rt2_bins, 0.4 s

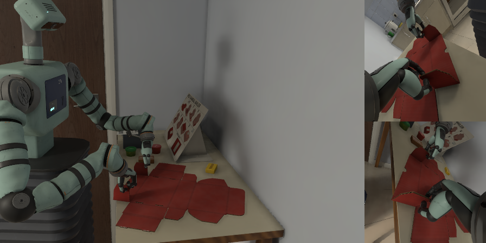R 351 -99 45, 0 0 -100, 59 80 0, 0, tips 15 32 89, 16 48 90, 5 36 60. L 393 110 45, 0 0 -100, -23 97 0, 0, tips 15 -33 88, 16 -48 90, 5 -37 53. Base. Camera 529 -1098 610, 1 96 -28, 100 0 3

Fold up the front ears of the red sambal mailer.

0 129 125 129 128 128 131 255 129 131 127 128 126 127 128 128 126 126 126 128 128 128 132 255 128 127 128 128 129 128 128 128 128 128 128 128
